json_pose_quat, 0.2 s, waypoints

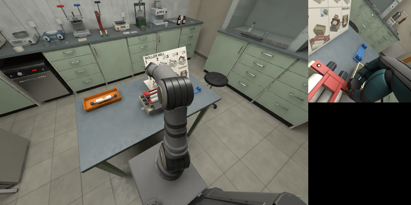R 447 -215 141, 1 1 -100, -13 -99 -1, 20, tips 12 23 104, 18 57 105, 4 55 104. Base. Head -29 50. Camera 6 121 642, 56 -32 -76, -49 -87 0
{"arm": {"position": [0.447, -0.215, 0.141], "rotation": [0.007, -0.998, 0.065, -0.005], "gripper": 0.020, "thumb": [0.012, 0.023, 0.104], "index": [0.018, 0.057, 0.105], "middle": [0.004, 0.055, 0.104]}, "base": [0.000, 0.000, 0.000], "head": [-0.511, 0.869]}

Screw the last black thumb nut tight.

{"arm": {"position": [0.448, -0.216, 0.141], "rotation": [-0.001, -0.935, 0.354, 0.001], "gripper": 0.005, "thumb": [0.016, 0.035, 0.101], "index": [0.017, 0.048, 0.103], "middle": [0.004, 0.053, 0.104]}, "head": [-0.510, 0.868]}
